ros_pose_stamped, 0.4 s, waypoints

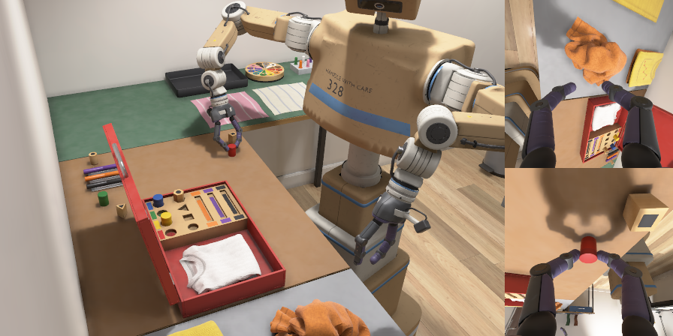R 228 -389 37, 1 40 -91, -100 3 0, 23, tips 0 -21 145, 0 19 146. L 452 350 187, 43 -3 -90, 89 -10 44, 40, tips 0 28 146, 0 -28 147. Base. Camera 1130 756 905, -55 -63 -55, -76 65 1
right_pose: {position: {x: 0.2281, y: -0.3895, z: 0.0369}, orientation: {x: -0.680, y: 0.704, z: 0.144, w: 0.149}}
right_gripper: {position: 0.0230}
right_thumb: {thumb_x: 0.0000, thumb_y: -0.0208, thumb_z: 0.1453}
right_index: {index_x: 0.0000, index_y: 0.0189, index_z: 0.1460}
left_pose: {position: {x: 0.4517, y: 0.3501, z: 0.1867}, orientation: {x: 0.725, y: 0.651, z: 0.154, w: 0.162}}
left_gripper: {position: 0.0397}
left_thumb: {thumb_x: 0.0000, thumb_y: 0.0284, thumb_z: 0.1460}
left_index: {index_x: 0.0000, index_y: -0.0278, index_z: 0.1466}
base: {forward: 0.0000, left: 0.0000, turn_left: 0.000}

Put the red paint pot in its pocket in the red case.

right_pose: {position: {x: 0.2294, y: -0.3872, z: 0.0784}, orientation: {x: -0.672, y: 0.711, z: 0.143, w: 0.151}}
right_gripper: {position: 0.0080}
right_thumb: {thumb_x: 0.0000, thumb_y: -0.0106, thumb_z: 0.1419}
right_index: {index_x: 0.0000, index_y: 0.0041, index_z: 0.1407}
left_pose: {position: {x: 0.4518, y: 0.3499, z: 0.1867}, orientation: {x: 0.725, y: 0.651, z: 0.154, w: 0.162}}
left_gripper: {position: 0.0398}
left_thumb: {thumb_x: 0.0000, thumb_y: 0.0286, thumb_z: 0.1460}
left_index: {index_x: 0.0000, index_y: -0.0284, index_z: 0.1465}
